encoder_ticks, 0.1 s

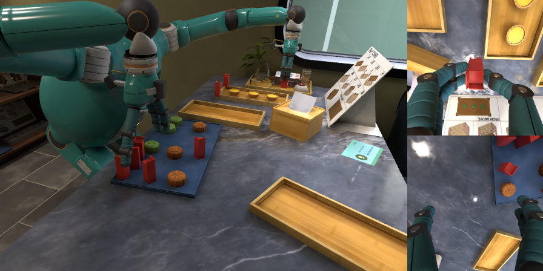R joints 116 121 -68 120 -68 96 120, 383 -419 187, 0 0 -100, 0 100 0, 126, tips 0 -75 146, 12 74 147, -12 74 147. L joints 123 80 -77 77 -80 97 114, 602 363 161, 1 0 -100, 3 100 0, 19, tips 0 19 145, 12 -18 146, -12 -18 147. Torso joints 281. Base. Camera 657 -872 472, -28 84 -46, 94 33 4
3372,3420,1278,3418,1279,3141,3414,126,0,-75,146,12,74,147,-12,74,147,3448,2961,1177,2930,1141,3149,3351,19,0,19,145,12,-18,146,-12,-18,147,281,0,0,2048

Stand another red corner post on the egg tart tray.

3372,3421,1277,3418,1279,3141,3412,126,0,-75,146,12,74,147,-12,74,147,3449,2961,1177,2930,1141,3149,3352,5,0,4,139,12,-6,142,-12,-6,142,281,8,24,2049
